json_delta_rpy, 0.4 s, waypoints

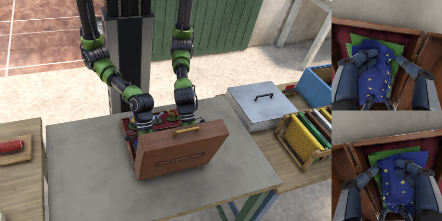R 530 -77 28, 3 2 -100, -100 4 -3, 35, tips 0 -26 146, 12 26 146, -12 26 147. L 532 102 28, 3 0 -100, 100 3 3, 41, tips 0 29 145, 12 -28 146, -12 -30 146. Base. Camera 1184 -293 985, -65 28 -71, 32 94 9

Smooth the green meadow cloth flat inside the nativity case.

{"right": {"position": {"x": 1.2, "y": 0.0, "z": 0.1}, "grip": 0.29, "index": {"index_x": 0.0, "index_y": 1.1, "index_z": 0.0}, "middle": {"middle_x": 0.0, "middle_y": -0.7, "middle_z": -0.2}}, "left": {"position": {"x": 1.5, "y": -0.6, "z": 0.0}, "grip": 0.30, "thumb": {"thumb_x": 0.0, "thumb_y": -2.9, "thumb_z": -0.5}, "index": {"index_x": 0.0, "index_y": 1.2, "index_z": 0.4}, "middle": {"middle_x": 0.0, "middle_y": 1.9, "middle_z": 0.0}}, "base": {"forward": 0.1, "left": 0.0, "turn_left": 0.0}}
